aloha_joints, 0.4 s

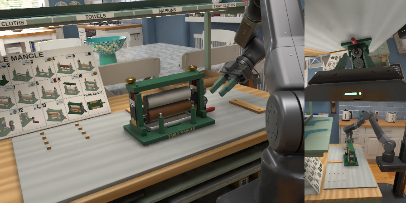R joints 36 51 69 45 95 -127, 508 -184 877, 6 83 -56, -99 12 7, 49. Torso joints 376. Base. Camera -240 480 1184, 84 -44 -32, -49 -87 -7
[0.622, 0.886, 1.209, 0.792, 1.661, -2.222, 0.44, 0.376, 0.000, 0.000, 0.000]

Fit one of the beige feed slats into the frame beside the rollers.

[0.649, 0.813, 1.263, 0.739, 1.504, -1.993, 0.48, 0.376, 0.000, 0.000, 0.000]
